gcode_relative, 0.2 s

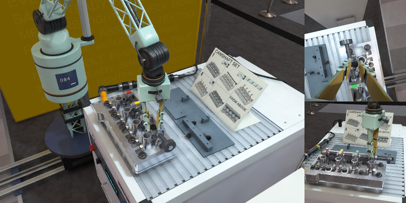R 856 198 195, 0 0 -100, -35 -94 0, 32. Camera 1572 -217 995, -67 39 -63, 50 87 0

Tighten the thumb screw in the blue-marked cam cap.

G91 G1 X0.0 Y0.0 Z0.0 A0.0 B-0.1 C17.7 S31.6
